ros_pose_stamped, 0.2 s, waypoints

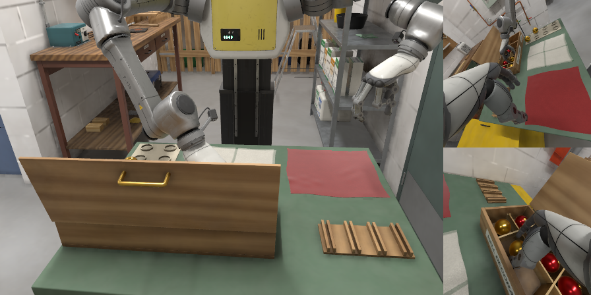R 695 -10 54, -10 14 -98, 77 63 2, 33, tips 13 17 134, 16 84 135, 7 47 77, -11 44 69. L 503 347 201, 0 0 -100, -46 89 -1, 68, tips 12 -9 134, 26 -93 136, 7 -93 135, -11 -44 71. Base. Camera 1345 72 539, -88 -12 -47, -11 99 -3
right_pose: {position: {x: 0.6955, y: -0.0101, z: 0.0537}, orientation: {x: -0.425, y: -0.901, z: -0.045, w: 0.076}}
right_gripper: {position: 0.0326}
right_thumb: {thumb_x: 0.0130, thumb_y: 0.0167, thumb_z: 0.1339}
right_index: {index_x: 0.0162, index_y: 0.0840, index_z: 0.1354}
right_middle: {middle_x: 0.0068, middle_y: 0.0470, middle_z: 0.0769}
right_ring: {ring_x: -0.0109, ring_y: 0.0436, ring_z: 0.0685}
left_pose: {position: {x: 0.5030, y: 0.3470, z: 0.2012}, orientation: {x: -0.237, y: 0.971, z: -0.003, w: 0.001}}
left_gripper: {position: 0.0682}
left_thumb: {thumb_x: 0.0117, thumb_y: -0.0088, thumb_z: 0.1343}
left_index: {index_x: 0.0257, index_y: -0.0931, index_z: 0.1355}
left_middle: {middle_x: 0.0071, middle_y: -0.0934, middle_z: 0.1354}
left_ring: {ring_x: -0.0108, ring_y: -0.0438, ring_z: 0.0713}
base: {forward: 0.0000, left: 0.0000, turn_left: 0.000}

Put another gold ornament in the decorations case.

right_pose: {position: {x: 0.6955, y: -0.0107, z: 0.0531}, orientation: {x: -0.426, y: -0.901, z: -0.042, w: 0.078}}
right_gripper: {position: 0.0325}
right_thumb: {thumb_x: 0.0128, thumb_y: 0.0164, thumb_z: 0.1339}
right_index: {index_x: 0.0162, index_y: 0.0842, index_z: 0.1355}
right_middle: {middle_x: 0.0068, middle_y: 0.0472, middle_z: 0.0788}
right_ring: {ring_x: -0.0110, ring_y: 0.0438, ring_z: 0.0700}
left_pose: {position: {x: 0.5027, y: 0.3469, z: 0.2014}, orientation: {x: -0.236, y: 0.972, z: -0.003, w: 0.002}}
left_gripper: {position: 0.0683}
left_thumb: {thumb_x: 0.0118, thumb_y: -0.0092, thumb_z: 0.1343}
left_index: {index_x: 0.0257, index_y: -0.0927, index_z: 0.1355}
left_middle: {middle_x: 0.0070, middle_y: -0.0929, middle_z: 0.1354}
left_ring: {ring_x: -0.0108, ring_y: -0.0438, ring_z: 0.0714}
base: {forward: 0.0005, left: 0.0006, turn_left: -0.001}
